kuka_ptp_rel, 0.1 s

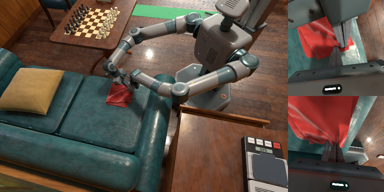R joints 74 35 -78 65 -76 95 76, 652 -231 489, -34 34 -88, -71 -70 0, 2. L joints 86 -6 -104 67 84 -64 21, 663 -189 466, 17 -17 -97, -82 -58 -5, 0. Torso joints 322. Camera 885 471 1604, -22 -44 -87, -85 52 -5

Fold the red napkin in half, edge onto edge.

R: PTP_REL {A1 -0.14, A2 0.04, A3 -0.01, A4 0.61, A5 -0.03, A6 -0.26, A7 0.50}
R: GRIP(0.0)
L: GRIP(0.4)
